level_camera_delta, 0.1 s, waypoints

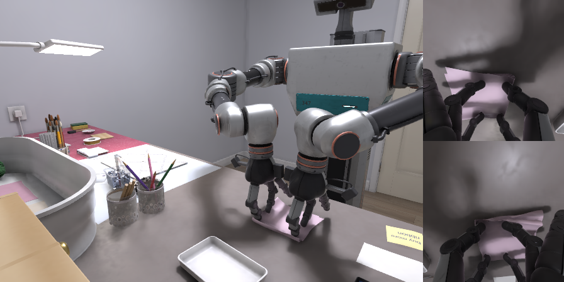R 128 353 597, 7 100 -5, 68 -1 74, 28, tips 0 -23 145, 23 103 129, 0 23 146, -23 103 129. L 201 353 532, -5 100 6, -67 1 -74, 29, tips 0 25 145, 23 -102 129, 0 -22 147, -23 -103 129. Base. Camera 373, 0 27 96, 100 1 0

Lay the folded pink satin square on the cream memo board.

R502503503501500500489t500506500i500500500m500496500r500500500 L503503502500500500490t500496500i500501501m500506500r500499500 B500500500
